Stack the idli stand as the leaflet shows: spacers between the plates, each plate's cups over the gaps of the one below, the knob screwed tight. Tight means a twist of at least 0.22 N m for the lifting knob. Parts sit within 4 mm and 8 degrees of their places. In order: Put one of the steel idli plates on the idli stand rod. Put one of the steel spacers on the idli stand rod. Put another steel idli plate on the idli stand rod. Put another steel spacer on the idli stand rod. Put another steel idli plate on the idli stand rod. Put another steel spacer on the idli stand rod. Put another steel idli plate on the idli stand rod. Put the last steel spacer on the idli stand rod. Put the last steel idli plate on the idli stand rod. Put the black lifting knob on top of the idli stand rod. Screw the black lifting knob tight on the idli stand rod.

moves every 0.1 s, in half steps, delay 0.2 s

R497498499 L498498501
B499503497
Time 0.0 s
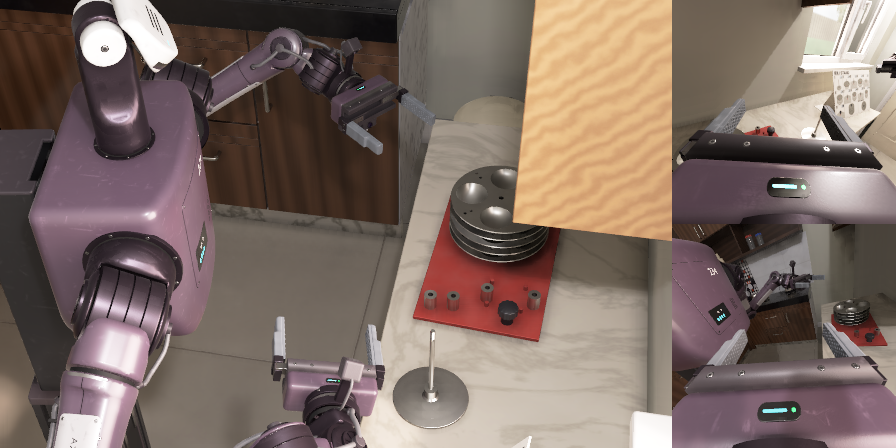C543 R487760478492507599597523506110e414767396 L518771591566507425425495434110e405791622

R498500501 B496511491
L496500502 B492523482
B489534473
B486543465
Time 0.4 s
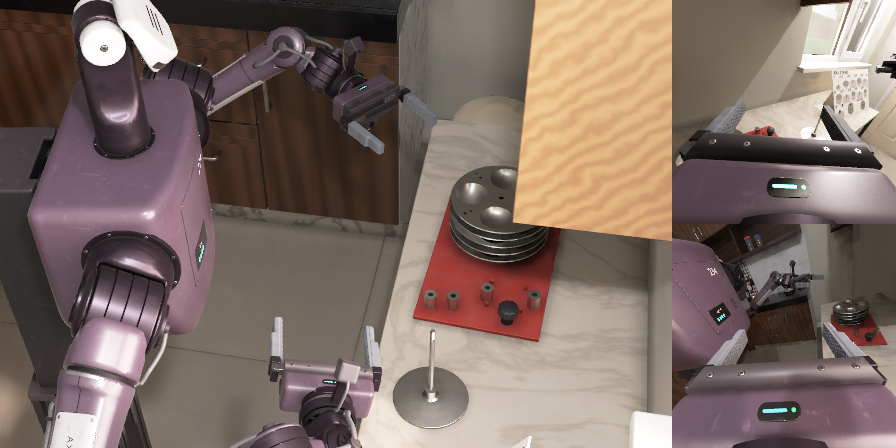C543 R486760479494506600597523504110e412767398 L519771591565507424424495435110e405791624

B484551459
B482556455
B482560452
B482561451
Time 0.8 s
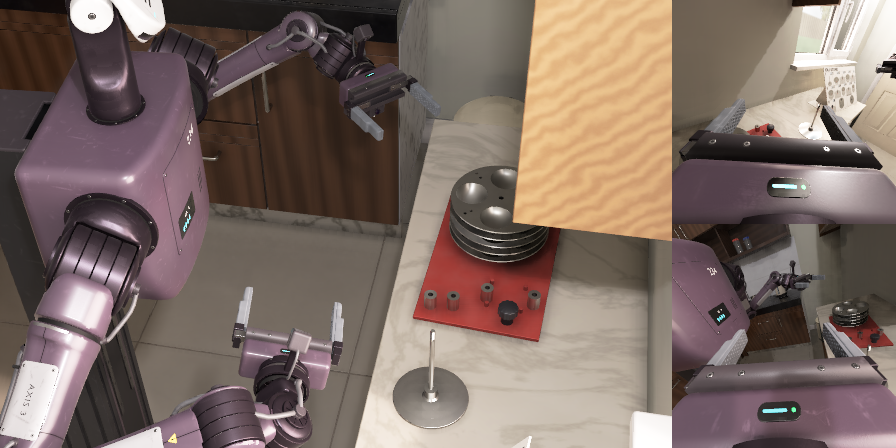C543 R476760490504506600597523495110e395767417 L520771598557507418418495442110e410791642

B482560451
R499498503 B482556454
B484552458
B486545464
